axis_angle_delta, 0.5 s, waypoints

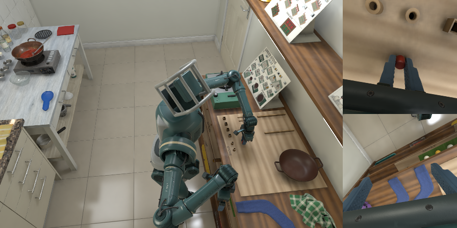R 271 -366 297, 0 0 -100, 0 100 0, 110. L 441 154 26, 0 0 -100, -26 97 0, 17. Base. Camera 139 -852 1390, -12 65 -75, 99 16 -1

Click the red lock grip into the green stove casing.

left position: 0.0 0.0 1.0; gripper: 0.8
base: 0.0 0.0 0.0
